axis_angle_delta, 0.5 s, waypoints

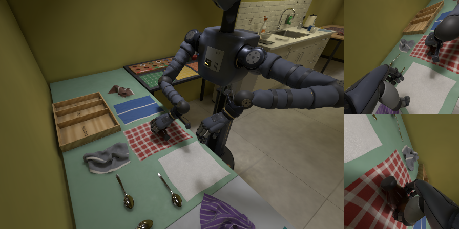R 479 -12 31, -2 -47 -88, 100 -4 0, 45, tips 16 16 124, 21 75 125, 4 77 125, -13 75 122, -28 71 109. L 418 299 203, 0 0 -100, -89 46 0, 44, tips 15 -17 124, 21 -77 125, 4 -76 125, -12 -77 122, -27 -80 110. Base. Camera 860 634 732, -47 -64 -61, -82 58 2

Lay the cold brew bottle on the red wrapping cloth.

right position: 0.0 0.0 -0.6; rotation: -0.04 -0.65 -0.76 0.7; gripper: 3.0; thumb: 0.2 4.1 -1.3; index: -0.1 -2.3 -0.6; middle: 0.0 -1.4 -0.4; ring: 0.1 -0.7 -0.2; little: 0.0 0.0 0.0
left position: 0.0 0.0 0.0; gripper: 4.5; thumb: 0.0 0.0 0.0; index: 0.0 0.0 0.0; middle: 0.0 0.0 0.0; ring: 0.0 0.0 0.0; little: 0.0 0.0 0.0
base: 0.0 0.0 0.0
